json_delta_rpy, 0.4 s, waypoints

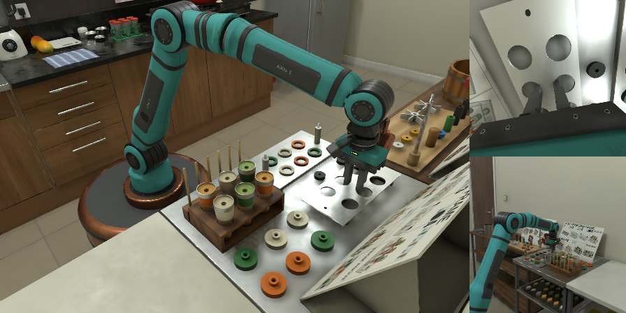R 889 -61 28, 0 0 -100, -95 30 0, 23. Camera 997 -751 570, -46 69 -56, 85 52 -5

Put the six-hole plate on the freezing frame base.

{"arm": {"position": {"x": -56.3, "y": 17.5, "z": 54.6}, "rotation": {"roll": 0.0, "pitch": 0.0, "yaw": -0.5}, "grip": 0.00}}
